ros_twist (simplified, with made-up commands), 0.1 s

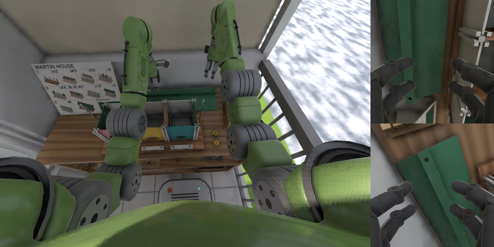R 692 -181 218, 0 0 -100, -92 38 0, 50, tips 19 -33 147, 18 33 147, -18 32 146, -18 -33 147. L 610 128 216, 8 0 -100, -100 -1 -8, 50, tips 19 33 146, 18 -33 147, -18 -33 147, -18 33 147. Base. Camera 107 -7 676, 50 -2 -87, -5 -100 0

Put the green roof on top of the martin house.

right_twist: {linear: {x: -0.007, y: 0.004, z: 0.006}, angular: {x: 0.00, y: 0.00, z: 0.00}}
right_gripper: {position: 0.050}
right_thumb: {thumb_x: 0.000, thumb_y: 0.000, thumb_z: 0.000}
right_index: {index_x: 0.000, index_y: 0.000, index_z: 0.000}
right_middle: {middle_x: 0.000, middle_y: 0.000, middle_z: 0.000}
right_ring: {ring_x: 0.000, ring_y: 0.000, ring_z: 0.000}
left_twist: {linear: {x: -0.007, y: 0.003, z: 0.004}, angular: {x: 0.00, y: 0.00, z: 0.00}}
left_gripper: {position: 0.050}
left_thumb: {thumb_x: 0.000, thumb_y: 0.000, thumb_z: 0.000}
left_index: {index_x: 0.000, index_y: 0.000, index_z: 0.000}
left_middle: {middle_x: 0.000, middle_y: 0.000, middle_z: 0.000}
left_ring: {ring_x: 0.000, ring_y: 0.000, ring_z: 0.000}
cmd_vel: {linear: {x: -0.006, y: 0.004}, angular: {z: 0.00}}
